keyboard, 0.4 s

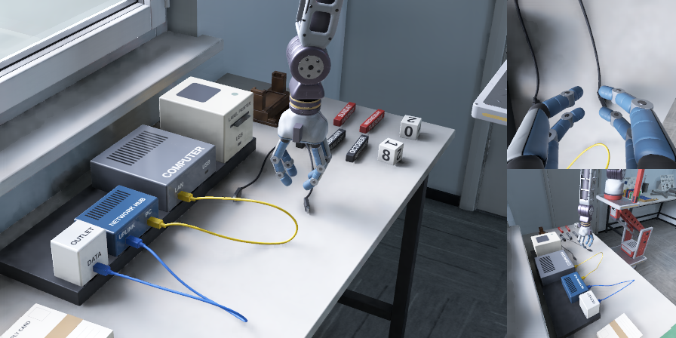R 113 864 1429, -1 100 0, 95 0 -32, 22, tips 19 -19 146, 18 19 146, -18 19 147, -18 -19 146. Base. Camera 1661, 1 51 86, 100 -2 0

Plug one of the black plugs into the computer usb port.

> a20 r14 w7 e13 middle 0 -1 0
